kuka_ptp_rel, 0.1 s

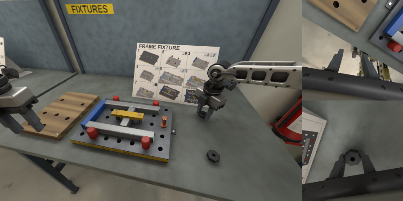R joints 103 51 -113 93 -82 77 -75, 478 -283 27, 0 0 -100, -92 -40 0, 37. L joints 100 73 -85 115 99 -102 -136, 375 322 132, 0 0 -100, 2 -100 0, 46. Torso joints 356. Base. Head -6 37. Camera 127 -9 393, 79 -8 -61, -10 -100 0

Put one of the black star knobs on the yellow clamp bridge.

R: PTP_REL {A1 1.49, A2 -1.78, A3 0.12, A4 0.37, A5 1.29, A6 0.85, A7 -0.56}
R: GRIP(23.8)
L: PTP_REL {A1 -0.10, A2 0.07, A3 -0.06, A4 0.02, A5 -0.08, A6 0.13, A7 -0.07}
